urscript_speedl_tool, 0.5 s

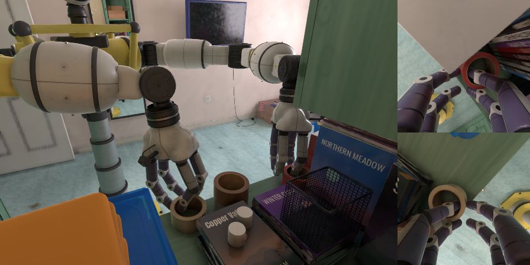R -63 446 506, 13 99 -6, -90 14 42, 12, tips 30 -19 235, 29 19 235, -29 19 235, -29 -18 235. L 295 447 650, -2 99 -14, -13 -14 -98, 15, tips 30 20 235, 29 -21 234, -29 -20 235, -29 20 234. Camera 482, -1 42 91, 100 2 0

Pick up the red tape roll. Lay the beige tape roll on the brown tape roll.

speedl(in_tool([0.000, 0.000, 0.000, 0.00, 0.00, 0.00]), a=5) # right
rq_move(255) # right
set_thumb([0.000, 0.013, -0.004]) # right
set_index([0.000, -0.017, -0.006]) # right
set_middle([0.000, -0.018, -0.006]) # right
set_ring([0.000, 0.017, -0.006]) # right
speedl(in_tool([0.000, 0.000, 0.000, 0.00, 0.00, 0.00]), a=5) # left
rq_move(238) # left
set_thumb([0.000, 0.007, 0.000]) # left
set_index([0.000, 0.001, 0.000]) # left
set_middle([0.000, 0.014, 0.000]) # left
set_ring([0.000, -0.016, 0.000]) # left
